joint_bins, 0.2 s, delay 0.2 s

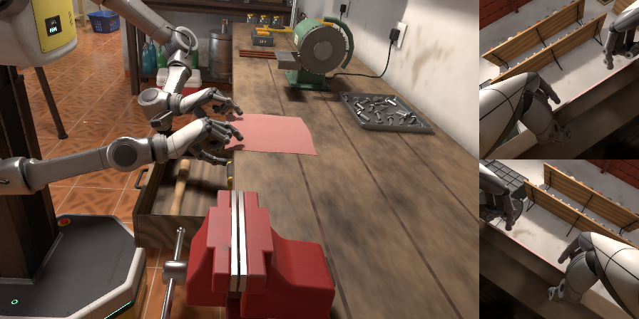R joints -12 11 -14 116 -17 -5 25, 573 -220 211, 84 18 -50, 49 11 86, 35, tips 13 15 134, 16 86 135, 7 47 81, -11 43 72. L joints 52 25 -101 99 -50 -90 114, 575 -55 210, 85 -18 -50, -49 10 -86, 35, tips 13 -14 134, 17 -86 136, 6 -47 81, -11 -44 71. Torso joints 705. Camera 555 -962 613, 5 86 -50, 100 -2 7

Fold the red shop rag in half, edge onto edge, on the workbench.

128 129 128 130 128 126 129 48 129 132 128 128 126 128 128 128 128 128 128 128 128 128 128 131 128 127 126 49 129 125 128 129 130 128 128 128 128 128 128 128 128
